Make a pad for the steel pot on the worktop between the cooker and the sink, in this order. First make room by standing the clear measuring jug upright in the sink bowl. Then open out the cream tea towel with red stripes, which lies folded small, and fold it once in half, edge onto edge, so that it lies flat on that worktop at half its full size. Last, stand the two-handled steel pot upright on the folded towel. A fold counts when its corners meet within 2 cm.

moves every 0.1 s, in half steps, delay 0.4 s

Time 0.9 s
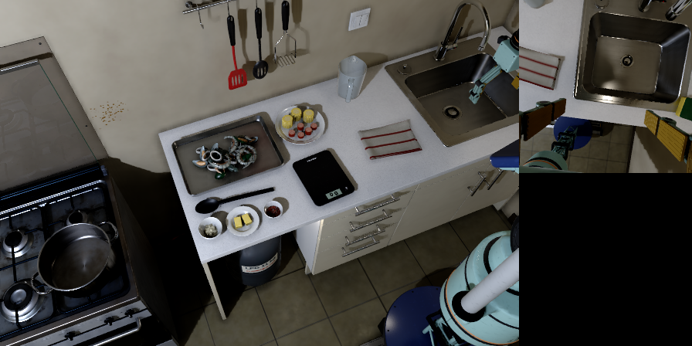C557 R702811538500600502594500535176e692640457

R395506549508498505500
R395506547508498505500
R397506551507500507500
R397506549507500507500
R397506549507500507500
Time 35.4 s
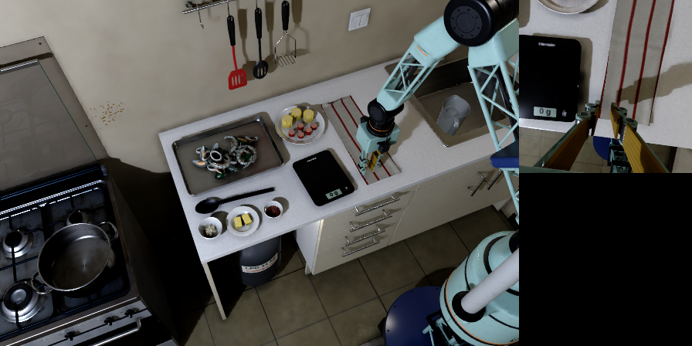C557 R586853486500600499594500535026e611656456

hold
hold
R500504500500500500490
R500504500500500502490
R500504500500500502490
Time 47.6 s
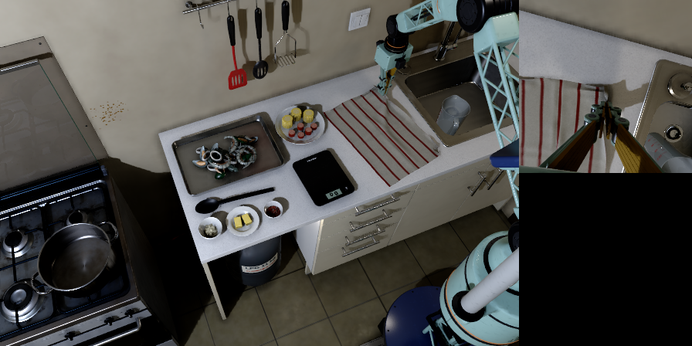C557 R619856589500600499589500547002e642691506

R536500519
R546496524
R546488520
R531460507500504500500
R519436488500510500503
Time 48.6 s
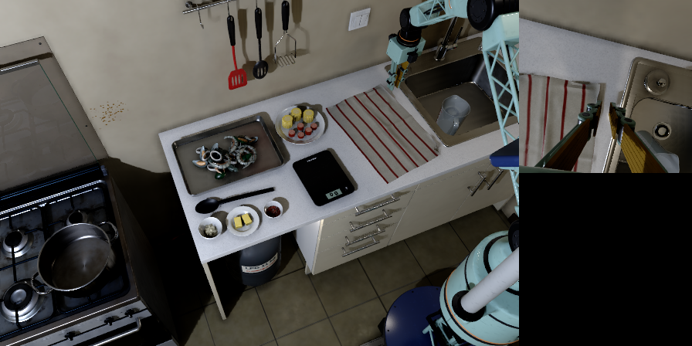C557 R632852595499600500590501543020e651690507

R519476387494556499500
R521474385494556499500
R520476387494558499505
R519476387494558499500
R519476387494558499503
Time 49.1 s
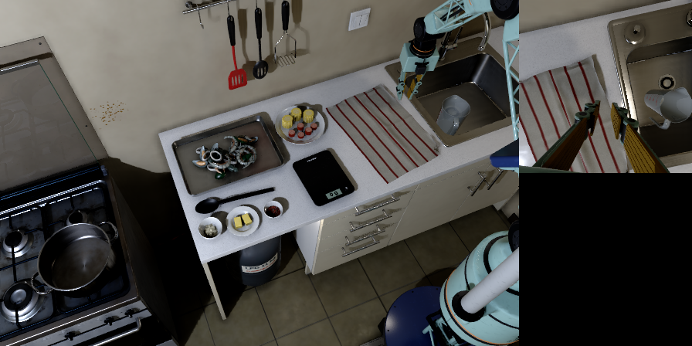C557 R637843568499600503600501495029e653669491

R520476387494558499500
R520476389494556499500
R518478397494552499500
R517480407494546499503
R512486431494536499500
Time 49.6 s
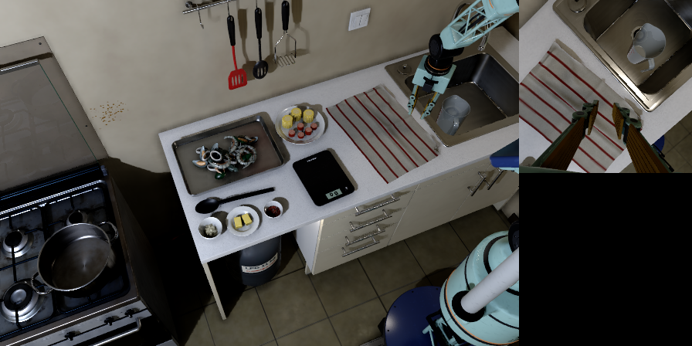C557 R642836538500600503584502445037e656652473

R508490453494524499500
R502496478
R501500492494502499500
hold
hold
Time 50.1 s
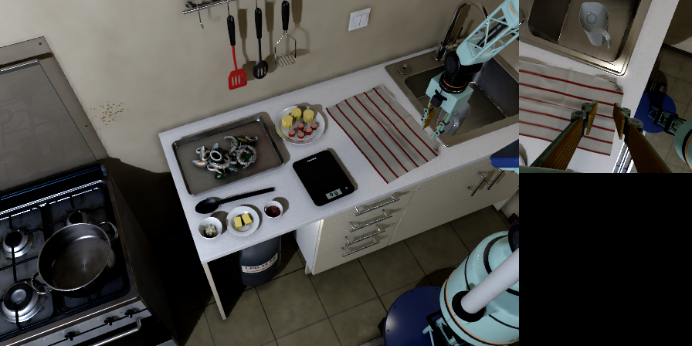C557 R647831513500600503551503414040e659641458

R500516504498482500496
R499534510500462500490
R501550514500446500500
R501552512500438500495
R501556514500436500500
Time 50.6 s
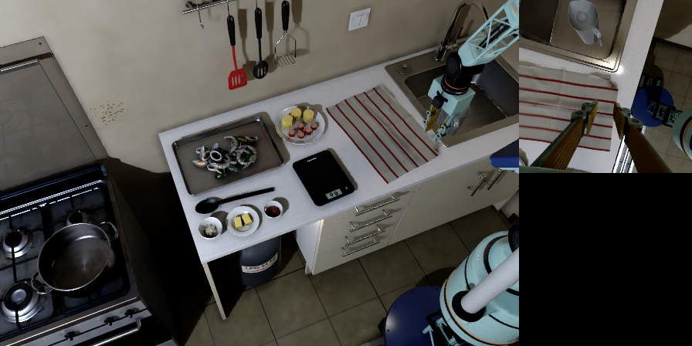C557 R648830510500600500547500412040e659641457

R501556514502436500495
R503552512502442500500
R503548510502450500500
R506548505502470500500
R510548501
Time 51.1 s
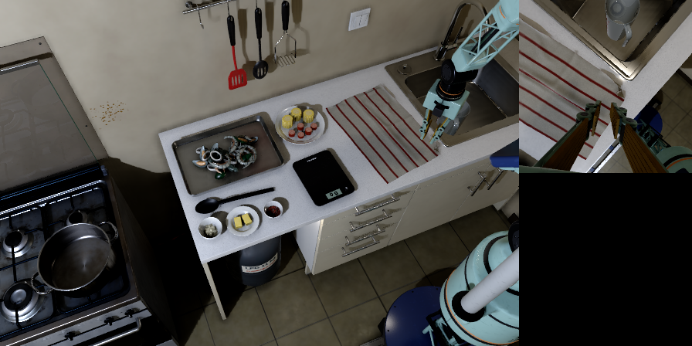C557 R648841513500600499579499439025e657649469

R520540496
R531528493
R543512488
R549504487
R551500487
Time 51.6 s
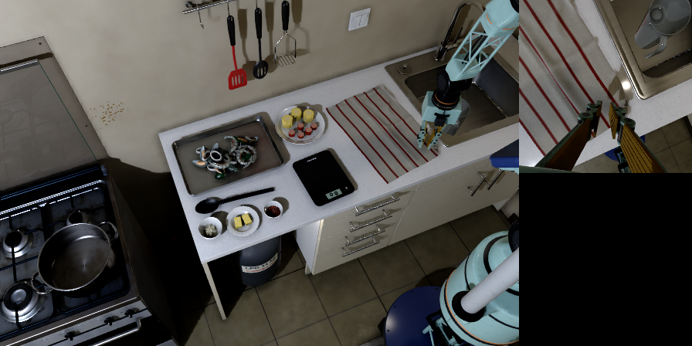C557 R649856515500600500597500477020e656659481

R551500487
R551500487
R551500489
R549496489
R545488488
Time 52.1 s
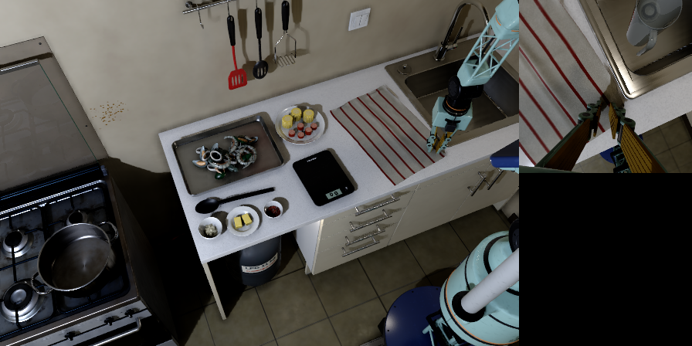C557 R660860513500600500597501477020e664661484

R527462492
R506440497498506498509
R490442499498530498500
R482464502498552498518
R474480504498564500500
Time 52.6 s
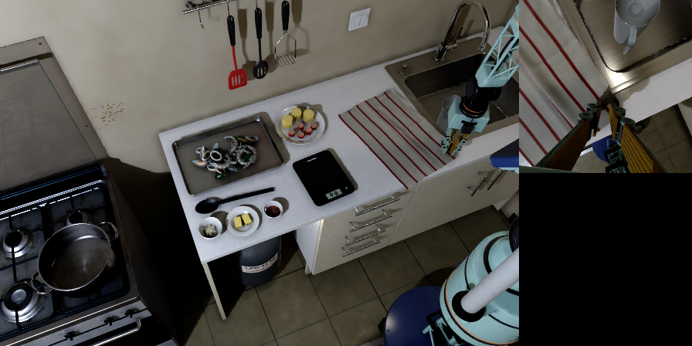C557 R673859509499600501597501477020e675659483

R468480503500566500508
R468480501500564500500
R470482501500560500504
R476486500500550502500
R484490501500536502500
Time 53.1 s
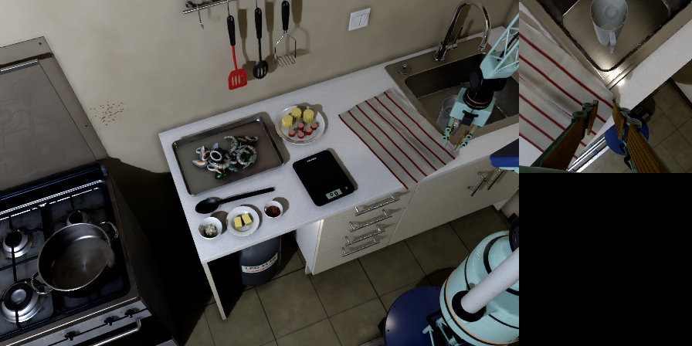C557 R671847509500600500585500447038e673650473

R492496501500518502500
R496498500
hold
R500500500
hold
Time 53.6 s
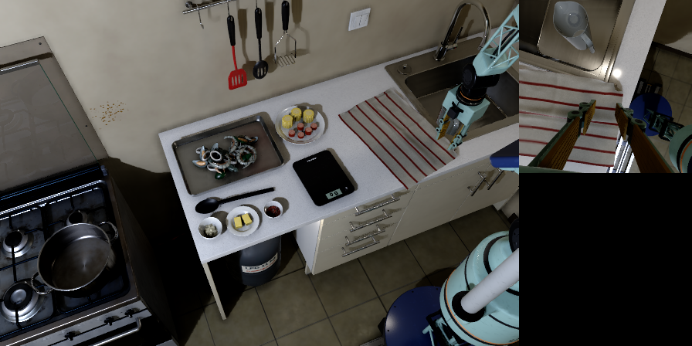C557 R664843509500600501549500413050e668647469

hold
R504506500498482500494
R510512503498464498485
R514518503500450498500
R516518503500442500477
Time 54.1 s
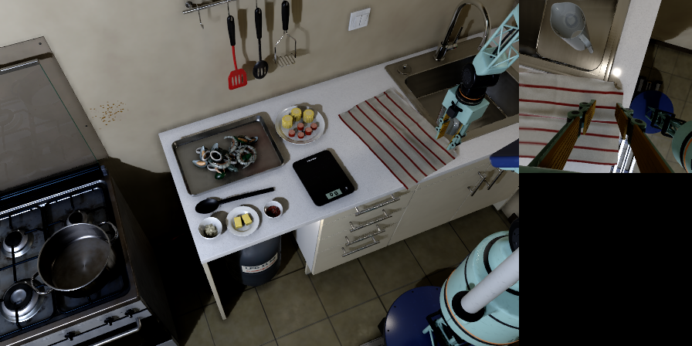C557 R664843509500600500547500412050e668647469

R518520502500438498500
R518522504498438498491
R516520503498440498500
R516520503500442498496
R510522501500452498500
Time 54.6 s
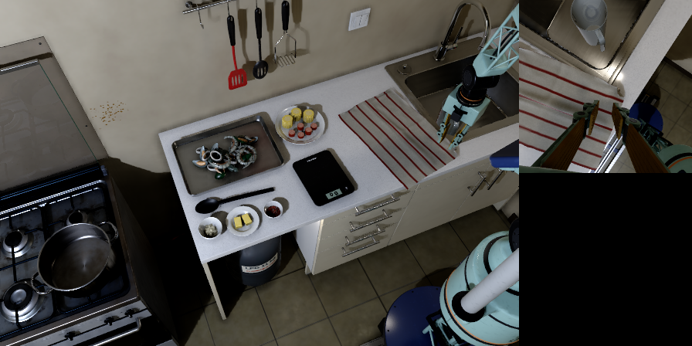C557 R666846510500600500574499433027e669650472

R508522501500464498500
R506526503500480498500
R504532500
R502536500
R502532500
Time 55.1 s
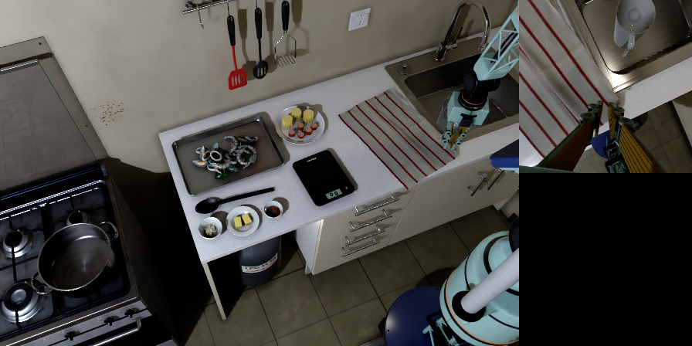C557 R670852511502600499598498481014e671654478

R500518500
R500506500502500500507
R506506501
R508504501500500500514
R508504501
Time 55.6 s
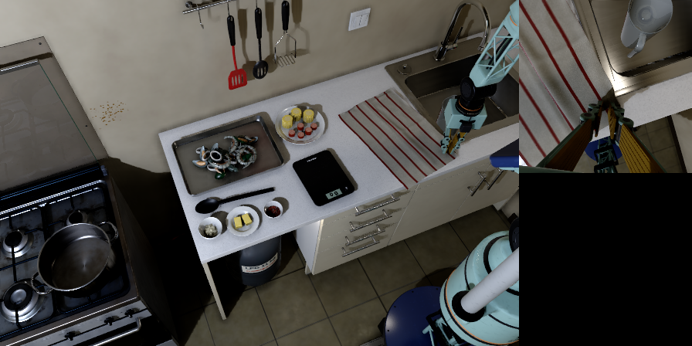C557 R671860511503600499599497489014e671660485

R510504499500502500507
R510504499
R510504499500500498507
R510504501
R510504501498500498507
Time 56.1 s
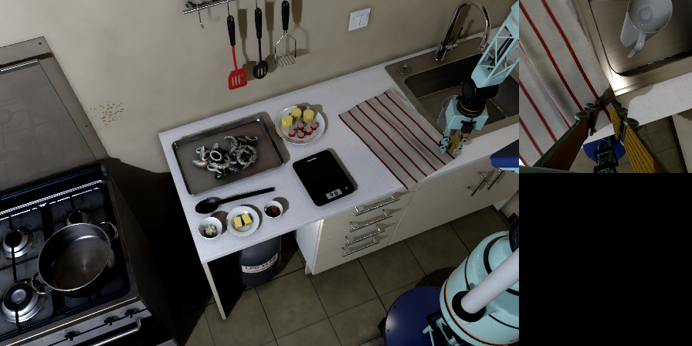C557 R672860511502600500599498489029e672660485

R510504499
R508504499500500500507
R510504499
R510502501500500498507
R510504499
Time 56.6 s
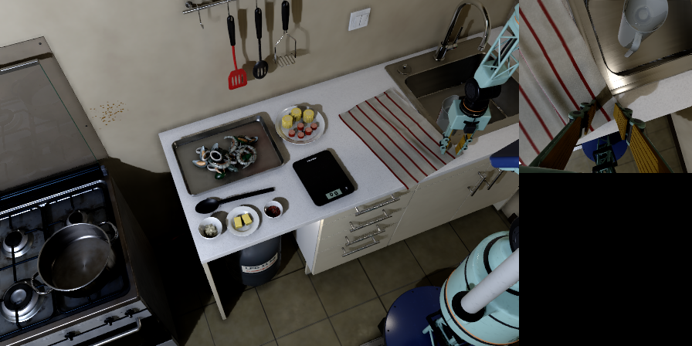C557 R675860510502600500599498489051e674660485

R510504499500502498507
R510504499
R508504501
R506504501498500498500
R504500500
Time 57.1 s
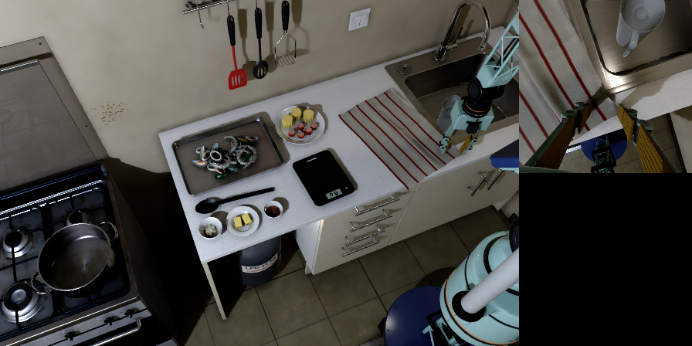C557 R677860510502600500599498489066e676660484

R502482500
R500462500500502498497
R496454496500516500497
R493462491500532500500
R491476489500546500496
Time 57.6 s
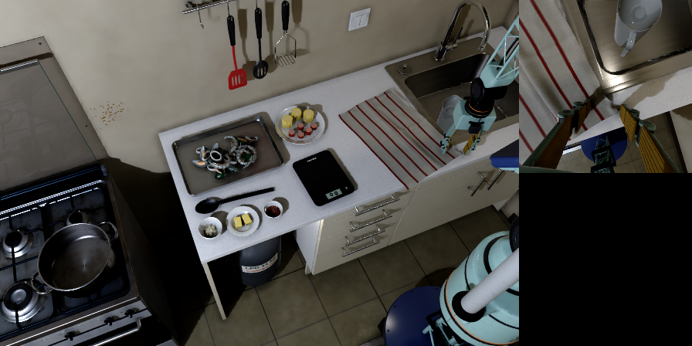C557 R679860510502600500599498489074e677660484

R489482485500556502494
R489488485500560502500
R489488485500560502497
R490488483500558502500
R491490485500554502500
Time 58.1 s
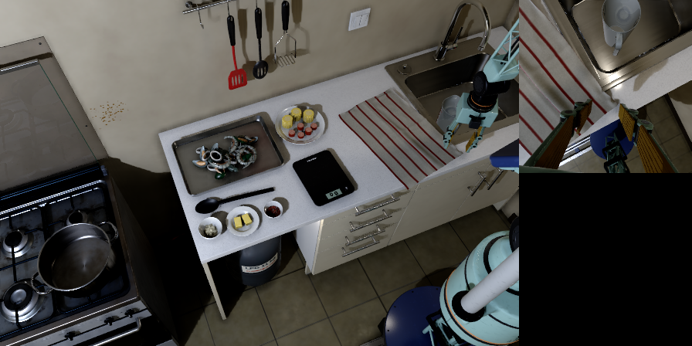C557 R677850508502600500595498468068e676652476

R493492489500542502500
R493494491500528502500
R496496496500514502500
R498500500
hold
